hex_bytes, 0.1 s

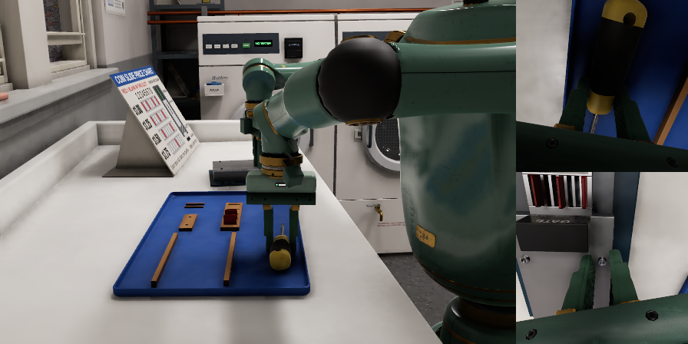R 0 306 1283, 0 100 0, 36 0 -93, 17. L 33 338 828, -1 100 -6, -100 0 6, 27. Base. Camera 355, 0 25 97, 100 2 0

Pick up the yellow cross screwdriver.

800800800800800800D7E800800800800800800FC8800800800
